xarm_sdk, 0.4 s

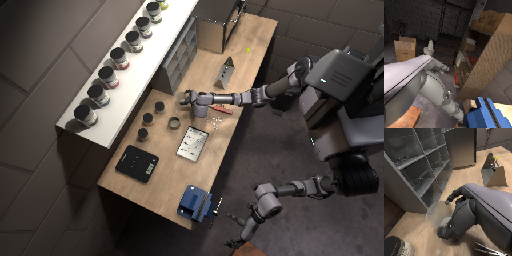R 582 -426 961, 68 -34 -65, -50 -86 -8, 42, tips 14 7 124, 24 84 126, 5 44 72, -11 40 63, -27 37 57. L 443 336 1065, 75 -14 -65, -21 -98 -3, 96, tips 15 12 123, 26 -105 124, 5 -106 125, -16 -106 122, -40 -102 103. Base. Camera 531 308 2167, 2 -40 -92, -99 10 -6
right.set_servo_cartesian([582.3, -425.7, 960.8, -173.3, -49.2, -35.3])
right.set_gripper_position(370)
right.move_thumb(14.4, 7.3, 124.3)
right.move_index(23.9, 84.2, 125.8)
right.move_middle(5.0, 43.8, 71.5)
right.move_ring(-11.4, 40.2, 63.4)
right.move_little(-27.1, 37.4, 57.3)
left.set_servo_cartesian([442.6, 335.5, 1065.1, -177.1, -49.5, -14.2])
left.set_gripper_position(850)
left.move_thumb(15.0, 12.0, 123.1)
left.move_index(25.9, -105.4, 124.4)
left.move_middle(5.0, -106.2, 125.3)
left.move_ring(-16.1, -106.4, 121.7)
left.move_little(-39.7, -102.0, 103.2)
base.move(0.0, 0.0, 0.0)

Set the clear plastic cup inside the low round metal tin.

right.set_servo_cartesian([580.0, -419.0, 1021.6, -173.2, -49.2, -33.0])
right.set_gripper_position(231)
right.move_thumb(15.7, 22.6, 124.2)
right.move_index(23.0, 70.2, 124.4)
right.move_middle(5.0, 43.8, 66.7)
right.move_ring(-11.4, 40.2, 58.6)
right.move_little(-27.1, 37.7, 54.2)
left.set_servo_cartesian([442.5, 335.4, 1065.1, -177.1, -49.5, -14.2])
